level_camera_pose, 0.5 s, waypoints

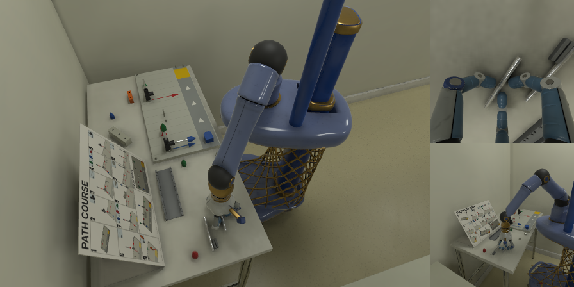R 11 868 403, 0 100 1, -98 0 -20, 24, tips 0 -20 133, 17 10 133, -17 10 133. Base. Camera 868, -1 77 64, 100 1 0
R503717351500600501402500480024t500500500i500500500m500500500 B500500500

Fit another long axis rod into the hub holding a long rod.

R503717351500600501402500480008t500508500i493495500m507495500
